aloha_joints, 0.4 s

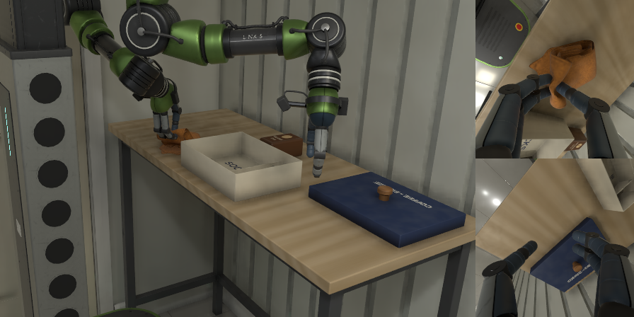R joints 43 -7 104 -30 -93 -98, 304 -475 137, 10 14 -98, 60 78 17, 55, tips 0 -36 146, 12 35 146, -12 36 146. L joints -82 -14 88 -55 -104 -62, 243 45 59, 32 21 -92, 76 52 39, 4, tips 0 10 143, 12 -12 145, -12 -11 145. Torso joints 842. Base. Camera -376 -1239 497, 51 79 -34, 85 -53 3
[-1.435, -0.246, 1.528, -0.967, -1.821, -1.083, 0.03, 0.000, 0.010, 0.143, 0.012, -0.012, 0.145, -0.012, -0.011, 0.145, 0.759, -0.127, 1.813, -0.521, -1.622, -1.715, 0.43, 0.000, -0.036, 0.146, 0.012, 0.035, 0.146, -0.012, 0.036, 0.146, 0.842, 0.000, 0.000, 0.000]

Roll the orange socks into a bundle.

[-1.487, -0.202, 1.416, -0.969, -1.824, -1.020, 0.00, 0.000, 0.008, 0.142, 0.012, -0.011, 0.144, -0.012, -0.008, 0.144, 0.759, -0.127, 1.813, -0.521, -1.622, -1.716, 0.43, 0.000, -0.036, 0.146, 0.012, 0.036, 0.146, -0.012, 0.036, 0.146, 0.842, 0.000, 0.000, 0.000]
